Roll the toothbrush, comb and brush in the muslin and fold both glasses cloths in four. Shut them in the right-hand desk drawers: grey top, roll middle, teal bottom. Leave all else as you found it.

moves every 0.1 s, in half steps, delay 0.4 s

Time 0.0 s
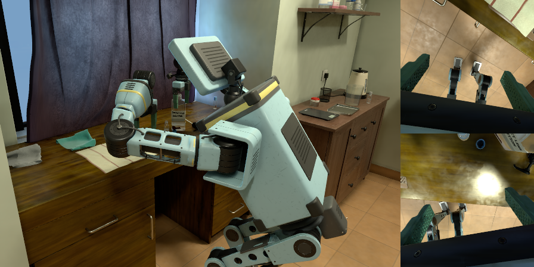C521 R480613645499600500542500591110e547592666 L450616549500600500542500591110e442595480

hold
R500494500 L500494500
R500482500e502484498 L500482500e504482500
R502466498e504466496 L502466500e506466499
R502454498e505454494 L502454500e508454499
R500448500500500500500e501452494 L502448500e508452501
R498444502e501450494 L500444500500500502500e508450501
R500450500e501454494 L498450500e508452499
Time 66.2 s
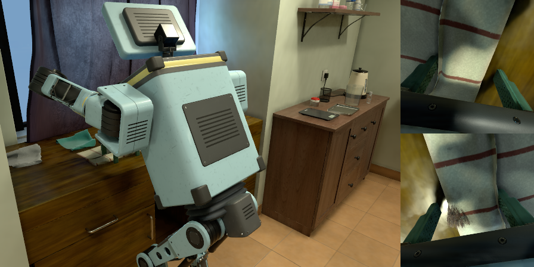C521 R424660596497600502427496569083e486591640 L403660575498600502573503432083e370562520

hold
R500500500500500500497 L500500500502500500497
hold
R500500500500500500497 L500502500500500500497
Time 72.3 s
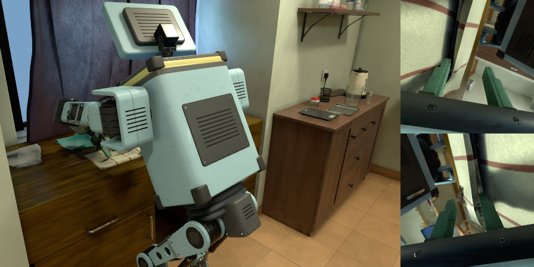C521 R429653591563549439464587533032e467602621 L409652570564548440535412467049e380592533

R500500500500500500497
hold
R500500500500500500497
L498498502
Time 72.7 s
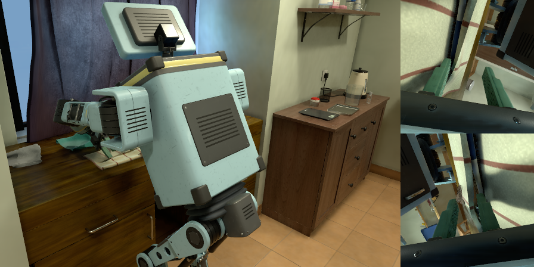C521 R429653591563549439464587533029e467602621 L409652570564548440535412467049e380593533

R500500500500500500497 L491492509
L484486517
R500500500500500500497 L480484520
L480484518
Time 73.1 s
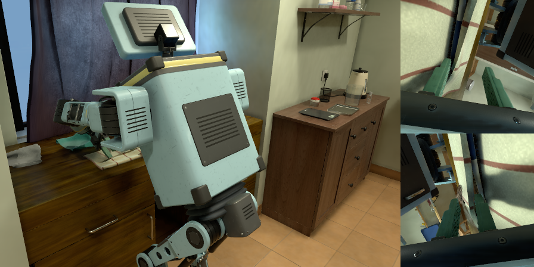C521 R429653591563549439464587533023e467602621 L409651570564548440535412467049e380593533

R500500500500500500497 L482486517e522488522
L483486515e527474533
R500500500500500500497 L487488511e524476526
hold
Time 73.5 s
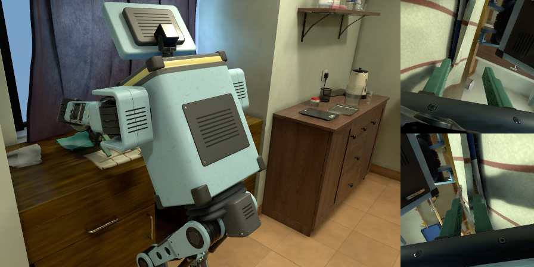C521 R429653591563549439464587533017e467602621 L405648574564548440535412467049e384593537

R500500500500500500497
hold
R500500500500500500497
hold
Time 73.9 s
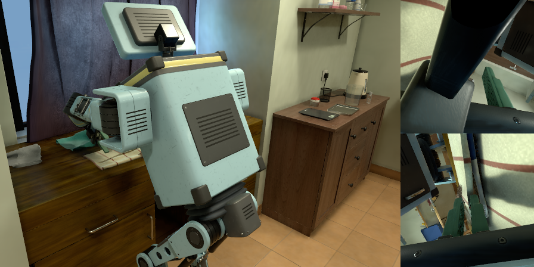C521 R429653591563549439464587533011e467602621 L402646576564548440535412467049e388589541

hold
L502496500509500511497
L504490498518500522500e451440464
L502484496524500526500e444438453
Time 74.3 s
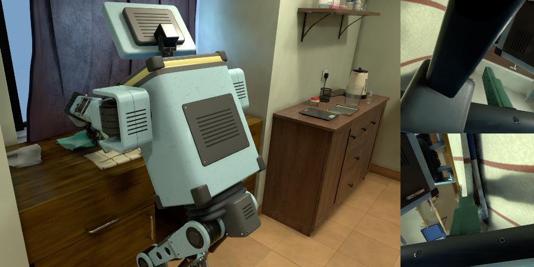C521 R429653591563549439464587533000e467602621 L402646576564548440535412467049e388589541

L502486496524500524500e454448454
L504486496524500524500e460454454
L504486496524500524500e466462459
L504486496524500524500
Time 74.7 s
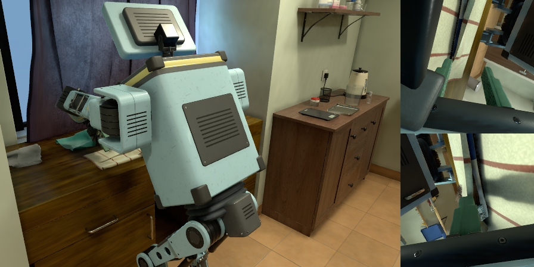C521 R429653591563549439464587533000e467602621 L403645575557562446545422458046e380579535

L502486498524500524500
L502486498522500524500
L502486496522500524500
L505496494524500524500
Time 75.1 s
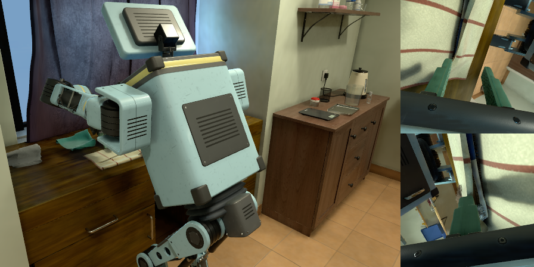C521 R429653591563549439464587533000e467602621 L404642575543580459558440445046e373570526

L507504493524500524500e496456476
L509508493524500526500e503454484
L509506493524500526500e505454484
L509504491524500526500
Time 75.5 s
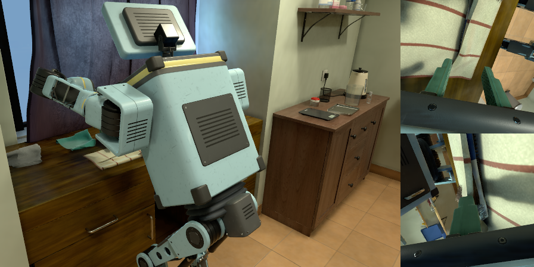C521 R429653591563549439464587533000e467602621 L405640574525594476568465436046e370560519

L509504491524500526500
L509506493526500526500e508470495
L509506493526500526500e504484496
L509504493524500524500e508486503
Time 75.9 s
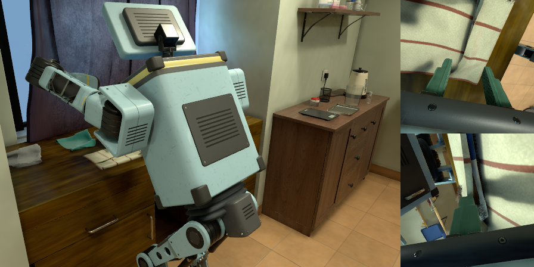C521 R429653591563549440464587533000e467602621 L406641572509599491572488432046e371551516

L511504491524500524500e509494509
L509502493524500526500e507502513
L509502493524500526500e508508519
L508500495526500526500
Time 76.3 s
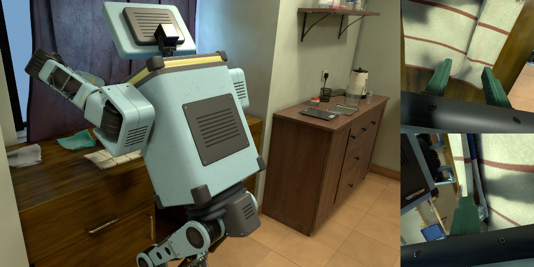C521 R429653591563549440464587533000e467602621 L409642570487598512572517432046e373546516

L511500493524500524500
L506500497515500515500
hold
hold
